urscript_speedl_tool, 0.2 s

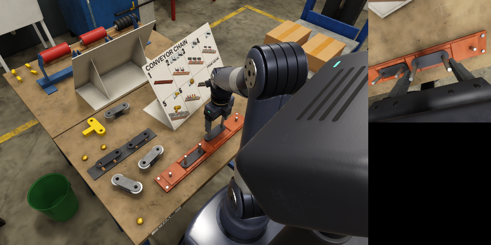R 124 754 625, 0 100 -1, 73 1 68, 86. Base. Camera 858, 0 77 64, 100 0 0

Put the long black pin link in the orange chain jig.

speedl(in_tool([-0.037, 0.049, -0.005, 0.01, 0.00, -0.06]), a=5)
rq_move(77)
set_base([0.000, 0.000, 0.00])
